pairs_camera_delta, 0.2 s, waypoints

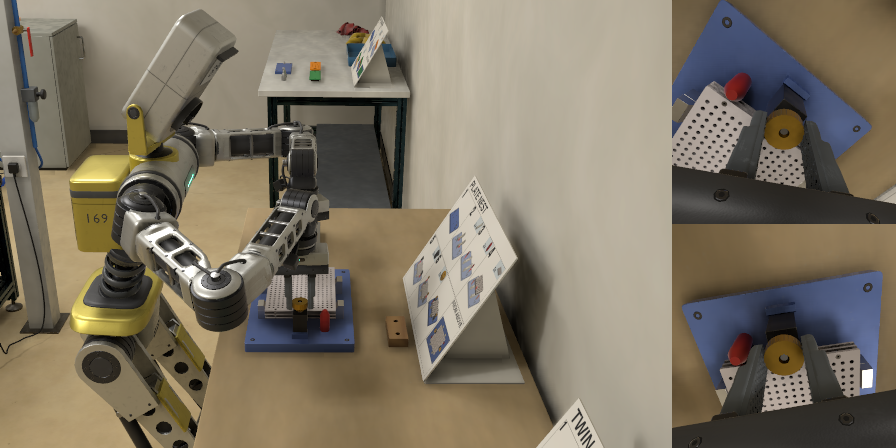R -72 157 1582, -1 92 40, -100 2 -8, 31. L -76 58 1805, -2 92 40, 89 -17 42, 31. Base. Camera 869, 1 -92 -40

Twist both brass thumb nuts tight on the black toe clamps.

R: position x=+0 y=+0 z=+0 rotation rx=+0.0 ry=-0.1 rz=-0.1 grip=+15 | L: position x=-1 y=+0 z=+0 rotation rx=+0.2 ry=-0.2 rz=+0.4 grip=+15 | base forward=+0 left=+0 turn_left=+0.0
